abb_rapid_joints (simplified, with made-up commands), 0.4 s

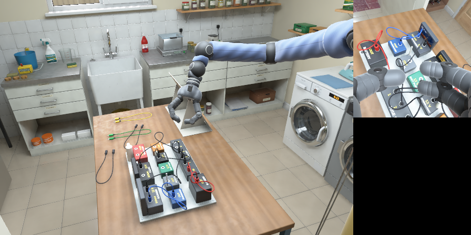R joints -37 63 46 109 -65 7 132, 578 -667 283, 59 39 -71, 67 -72 16, 18, tips 0 -21 159, 15 20 160, -15 19 160. Torso joints 948. Base. Camera 1085 178 871, -43 -75 -50, -86 51 -3
MoveAbsJ [-37.5,62.6,46.2,109.5,-64.6,6.6,131.7], v10, fine, tool0;
g_MoveTo 17.6;
Set_thumb [0.0,-20.8,158.6];
Set_index [15.2,19.6,160.0];
Set_middle [-15.2,18.9,160.1];
Set_torso [947.5];
Set_base [0.0,0.0,0.0];

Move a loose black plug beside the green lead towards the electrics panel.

MoveAbsJ [-37.4,62.6,46.2,109.6,-64.6,6.5,131.7], v150, fine, tool0;
g_MoveTo 17.8;
Set_index [15.2,20.0,159.7];
Set_middle [-15.2,19.2,159.7];
Set_base [-25.0,-74.1,2.5];
